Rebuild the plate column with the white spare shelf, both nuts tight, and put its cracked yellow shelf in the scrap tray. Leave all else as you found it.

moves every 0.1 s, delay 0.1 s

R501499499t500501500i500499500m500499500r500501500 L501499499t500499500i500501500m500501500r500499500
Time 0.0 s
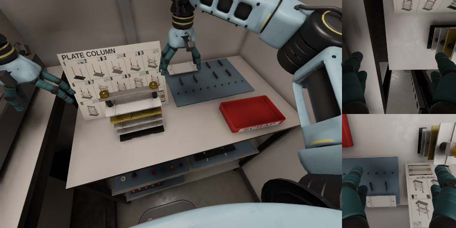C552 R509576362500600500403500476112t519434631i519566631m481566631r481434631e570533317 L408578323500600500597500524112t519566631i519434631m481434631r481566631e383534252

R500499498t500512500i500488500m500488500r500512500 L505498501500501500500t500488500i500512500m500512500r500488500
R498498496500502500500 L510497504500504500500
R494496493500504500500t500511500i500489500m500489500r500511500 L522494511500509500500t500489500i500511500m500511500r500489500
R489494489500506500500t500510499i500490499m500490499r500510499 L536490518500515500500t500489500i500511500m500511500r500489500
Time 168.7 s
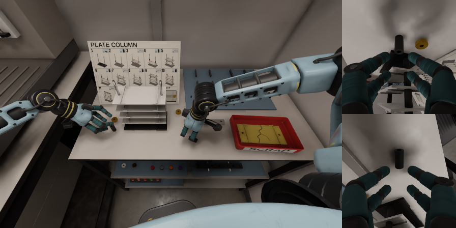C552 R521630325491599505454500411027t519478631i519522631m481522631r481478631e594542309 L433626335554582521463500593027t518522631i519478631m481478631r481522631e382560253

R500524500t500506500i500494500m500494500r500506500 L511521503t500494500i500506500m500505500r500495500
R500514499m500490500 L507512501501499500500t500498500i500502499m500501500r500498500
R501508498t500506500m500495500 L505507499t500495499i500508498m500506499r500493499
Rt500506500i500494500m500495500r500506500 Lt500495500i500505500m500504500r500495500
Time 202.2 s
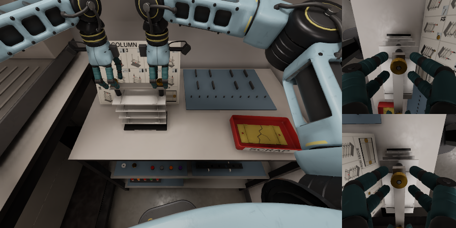C552 R492580348500600500500500400033t519476631i519524631m481524631r481476631e562531317 L451580348500600500500500600033t518525631i519475631m481476631r481524631e412532281

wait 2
R500500498500477500500t500505499i500496500m500496500r500504500 L500500499500481500500t500495500i500505500m500505500r500496501
R500500498500454500500t500506499i500490500m500491500r500505500 L500500498500462500500m500510500r500491501e503495500
R500500499500435500500t500505500 L500500498500446500500t500495500i500505500m500505500r500496500
R501500499501428500500t500504500i500496500m500496500r500505500 L501499498500440500500t500495500i500505500m500505500r500495500
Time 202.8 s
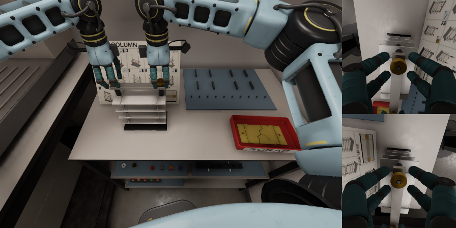C552 R492580347500600499518499402026t519479631i519521631m481521631r481478631e562531317 L451580348500600500485500599027t518521631i519478631m481479631r481521631e412531281

R501499499501426500500t500504500i500497500m500497500r500505500e500504501 L500499499500438500500t500495500i500505500m500503500r500496500
R501500498500425500500t500504500 L500499499500438500500t500499500i500502500m500502500r500498500
R500499499500425500500t500502499i500496499m500497499r500503499 L500499499500438500500t500496499i500507498m500508498r500492498
R500499499500424500500t500505498i500490497m500491497r500508497 L500499498500437500500t500495500i500505500m500504500r500495500
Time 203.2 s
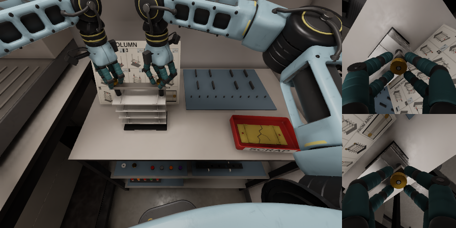C552 R492580347500600500576500435016t519483631i519516631m481516631r481483631e562533318 L451580348500600500433500575017t518516631i519483631m481484631r481516631e413529281

R500499499500425500500t500504500i500496500m500496500r500504500 L501500498500437500500m500504500r500495500
R501500498500425500500t500502501i500497501m500498501 L501500498500437500500t500496501i500503501m500503501r500497501
R501500498500425500500t500501502i500499502m500500502r500501502 L501499499500438500500t500495500i500504500m500504500r500496500
R501500499500432501500t500503501i500503501m500498501r500503501 L500499499500444500500t500495500i500505500m500504500r500495500
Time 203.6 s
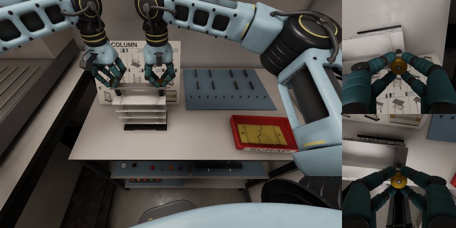C552 R492580348500600500598500522006t519488630i519510630m481511630r481488630e562535318 L451580348500600500400500507007t518512631i519488631m481489631r481510631e413528280

R500499499500470501500t500505500m500496500r500504500 L500499499500479500500t500499500i500505500m500505500r500495500
R500500499500514500500t500506500m500496500r500505500e499497499 L500500499500520500500i500505500m500499500r500496500
R500500499500551500500t500506500m500496500r500505500 L500500499500553500500t500496498i500504498m500503498r500497498
R501500499500568500500m500496500r500505500 L500500499500568500500t500490496i500511494m500510495r500489494
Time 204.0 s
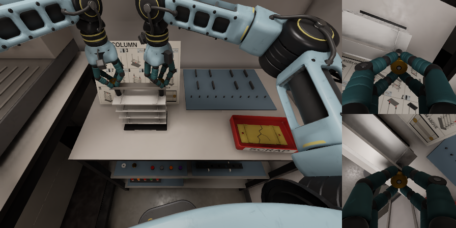C552 R492580348500600500578500563005t519491631i519513631m481509631r481491631e562536318 L451580348500600500404500473002t519509632i519491632m481492631r481507632e414527280

R501500499500574500500t500506497i500491497m500493497r500507497 L500500499500573500500t500486494i500518490m500518491r500482490
R501500499500575500500t500509494i500484493m500486493r500513493 L501499499500575500500t500487494i500519490m500519491r500481490
R501500499500575500500t499513492i500479490m500481489r500518489 L501499499500575500500m500518491e500505502
R501499499500575500500m500481490r500518490 L500499499500576500500
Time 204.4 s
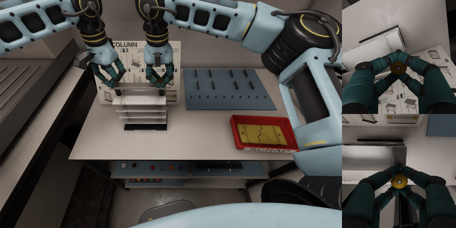C552 R492580348500600500600500492000t519495631i519509630m481507631r481494631e562534318 L451580348500600500411500546000t519504630i519493631m481494630r481505630e413529281

R501499499500575500500t499509496i500486493 L500499499500575500500
R500499499500575499500 L500500499500575500500
R500499499500575499500 L500500499501575500500
R500499499500575500500 L500500499501575500500
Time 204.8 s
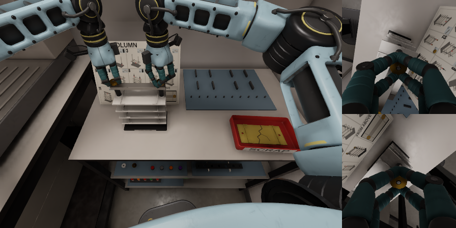C552 R492581348500600500563500422000t519498629i519505629m481506630r481495630e562533318 L451580348500600500474500596000t520501628i519494631m481494630r481505630e413531281

R501499499500575500500i500486493e499491497 L500500499500576500500
R501499499500575500500 L500500499500575500500
R501499499500576499500 L500500499500575500500
R501499499500576500500 L500500499500575500500
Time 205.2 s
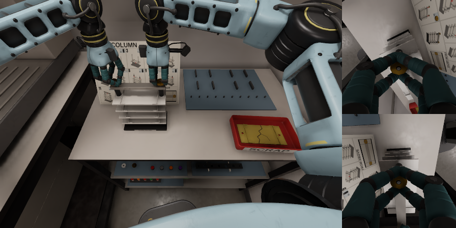C552 R492580348500600500486500401000t519498629i519505629m481506631r481495630e562530317 L451580348500600500553500585000t520501628i519494631m481494630r481505630e412533282

R501499499500576500500 L500500499500575500500
R501500499500575500500 L500500499500576500500e501502501
R501499499500575500500t499504498i500491496m500488494r500511494 L500499499500576499500t499498499i500511494m500511495r500488494
R501499499500568500500t499494500i500502499m500499498r500500498 L500499499500568499500t499507501i500500498m500500498r500500498
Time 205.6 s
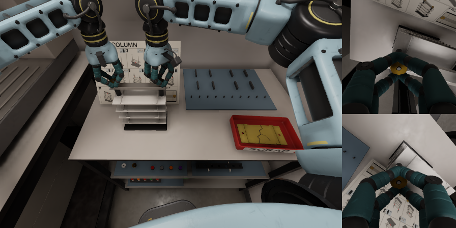C552 R492580348500600500418500443000t519498629i519505629m481506631r481495630e562528316 L451580348500600499598500520000t520501628i519494630m481494630r481505631e413534282

R501499499500530500500t499488502i500509502m500507501r500491501 L500499499500530500500t499513503i500492501m500492501r500508501
R501499499500485500500t499487502i500511502m500508500r500490501 L500499499501485500500t499514503i500489502m500491501r500509501
R501498499500449500500t499489502i500511503m500508501r500490502 L501499499501449500500t499512503i500489502m500491502r500509501
R501499499500432500500t500493501i500508502r500492501 L501499499500432500500m500495501r500507500
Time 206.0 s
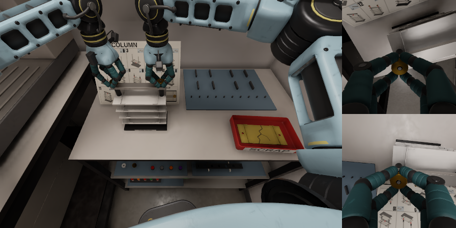C552 R492580348500600500401500485005t519489631i519510630m481511631r481489631e562527316 L451580348500600500597500474005t519511631i519490630m481489630r481511631e412535282

R501500498500427500500t500499500i500502500m500502500r500498500 L501499499500427500500t500501500i500498500m500498500r500503500
R500500498500426500500t500502500i500499500r500501500 L500499498500426500500t500498500r500499500
R500500498500425500500 L500500498500425500500t500497499m500501500
R500499498500425500500e498505502 L500500498500425500500i500501500e502494498
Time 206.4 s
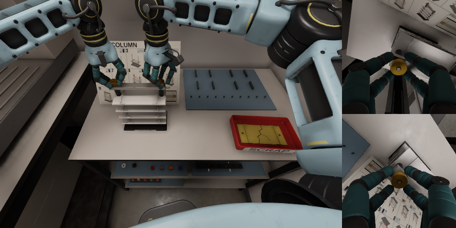C552 R492580348500600500438500421016t518484631i519516631m481515631r481484631e562529316 L451580348500600500588500547016t518516632i519484631m481485631r481516631e412534282

R500499499500425500500 L500500498500425500500
R501499499500425500500 L500499499500425500500
R501500499500425500500 L501499498500425500500
R501500498500425500500 L500499499500424500500
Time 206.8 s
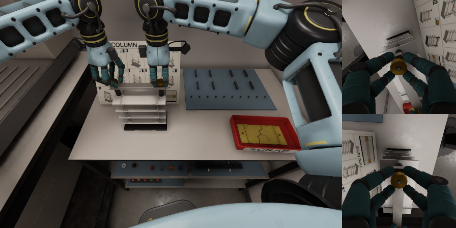C552 R492580348500600500515499401013t518486631i519515631m481515631r481485631e562531317 L451580348500600500526500597013t518514631i519485631m481486631r481515631e412532281

R500500499501425500500 L501499499500425500500
R500500498500425500500 L500499499500425500500
R500499499500425500500 L500500498500425500500
R500499499500424500500t500506500i500494500m500495500r500506500 L500499498500425500500t500496500i500505500m500505500r500494500
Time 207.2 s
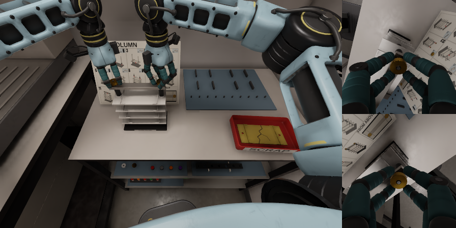C552 R492580348501600500583499444013t518486631i519515631m481515631r481485631e562533318 L451580348500600501447500585013t518514631i519485631m481486631r481514631e413530281

R500500499500424501500 L500499498500425500500e506492501
R501500498500425501500t500506500i500494500r500506500 L500499499500425500500t500496500i500505500m500505500
R501499498500425500500t500506500i500494500m500495500r500506500 L500499499500425500500t500495500i500505500m500506500r500494500
R501499498500433500500t500501499i500494499m500495500r500501499e498503501 L501499499500432500500t500497500i500505500m500501500r500494500
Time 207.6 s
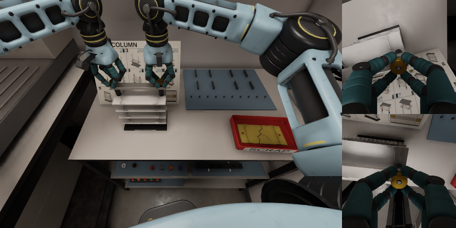C552 R492580348500600500597500523003t518491631i519510632m481511631r481490632e562535318 L451580348500600500402500519005t518511631i519489631m481489631r481510631e413528280

R500499499500470500500i500499499m500495500 L501499499500470500500t500497498i500507497m500506497r500493497
R501500499500514500500t500502500i500496499m500499500r500503499 L500500499500514500500t500493496i500512493m500513493r500488493
R501500498500550500500t500507498i500489495m500493496r500511496 L500500499500551500500t500489494i500517490m500519490r500483490
R500500498500568500500t500512495i500483491m500486492r500518492 L500499499500568500500r500484490
